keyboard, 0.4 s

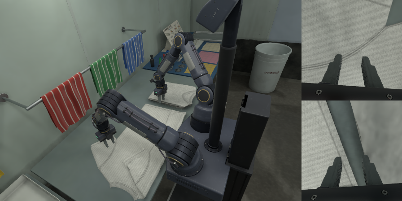R -12 882 1129, -1 100 0, 64 0 77, 34. L -352 884 739, 0 100 0, 77 0 64, 34. Base. Camera 1772, -7 61 79, 99 11 0

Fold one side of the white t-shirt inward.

R> a18 f2 w4 q15 L> a17 f3 w6 e10
